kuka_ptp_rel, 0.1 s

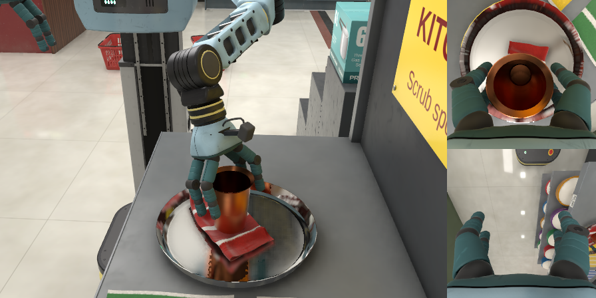R joints 144 38 -130 110 -52 78 143, 423 -160 260, 0 0 -100, 0 100 0, 112, tips 19 -66 131, 19 66 131, -19 66 131, -19 -66 131. L joints 85 27 -97 53 -110 75 -11, 665 290 72, 25 28 -93, 74 -67 0, 90, tips 18 53 131, 19 -53 131, -19 -53 131, -19 53 132. Torso joints 716. Camera 1264 315 507, -87 -5 -50, -6 100 0

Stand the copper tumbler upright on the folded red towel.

L: PTP_REL {A1 0.61, A2 0.59, A3 0.07, A4 1.44, A5 0.02, A6 0.78, A7 0.56}
L: GRIP(91.0)
